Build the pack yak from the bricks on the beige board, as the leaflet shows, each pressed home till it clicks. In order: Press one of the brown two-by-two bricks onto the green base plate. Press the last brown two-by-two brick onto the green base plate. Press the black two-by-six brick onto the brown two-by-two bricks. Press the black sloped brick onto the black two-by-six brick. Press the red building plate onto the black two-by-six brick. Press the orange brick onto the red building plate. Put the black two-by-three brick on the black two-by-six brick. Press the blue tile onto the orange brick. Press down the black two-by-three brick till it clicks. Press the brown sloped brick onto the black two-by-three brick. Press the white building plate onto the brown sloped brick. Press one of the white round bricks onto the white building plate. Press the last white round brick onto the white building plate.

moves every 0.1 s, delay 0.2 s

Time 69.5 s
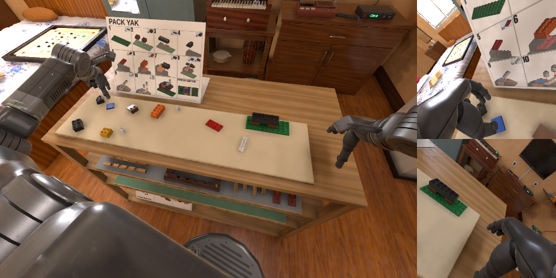C554 R585605319500600500524500597096t515488623i521606624m504606625r487607622l472604602e627546231 L386613398500600499545500411044t515483625i524424625m506424625r490460566l479461559e384572298 E528550

L491510501500499501500
hold
hold
hold
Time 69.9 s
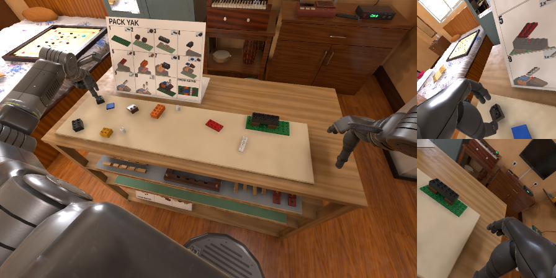C554 R585605319500600500524500597096t515488623i521606624m504606625r487607622l472604602e627546231 L374617400500600500550500413044t515483625i524424625m506424625r490460566l479461559e385573300 E528550

hold
hold
L502499498
L503499498
hold
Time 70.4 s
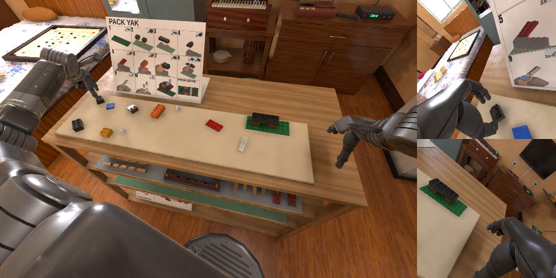C554 R585605319500600500524500597096t515488623i521606624m504606625r487607622l472604602e627546231 L374617400500600500550500413044t515483625i524424625m506424625r490460566l479461559e385573300 E528550

hold
hold
L500507500
L499516500t500497500i500503500m500502500
L500521499t500491500i500509500m500508500
